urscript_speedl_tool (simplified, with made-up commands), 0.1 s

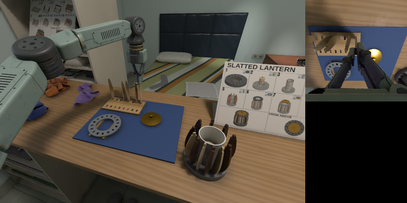R -77 311 660, 0 100 0, 96 0 -27, 5. Base. Camera 1265, -1 57 82, 100 2 0

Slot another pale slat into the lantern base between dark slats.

speedl(in_tool([-0.063, 0.079, -0.134, 0.00, 0.00, 0.00]), a=5)
rq_move(255)
set_base([0.000, 0.000, 0.00])
